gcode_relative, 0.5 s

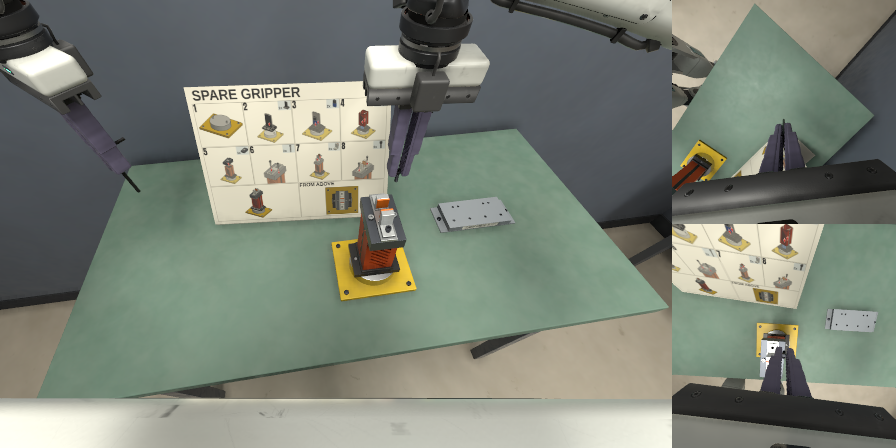R 473 -98 1054, 1 0 -100, 7 -100 0, 8. L 480 349 1055, 0 0 -100, 55 83 0, 4. Base. Head 0 54. Camera 143 0 1358, 58 0 -81, 0 -100 0

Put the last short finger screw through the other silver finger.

T1 G91 G1 X-9.9 Y22.2 Z-27.8 A0.2 B-0.1 C3.8 S0.0
T2 G91 G1 X0.0 Y0.0 Z0.0 A0.0 B0.0 C0.0 S0.0
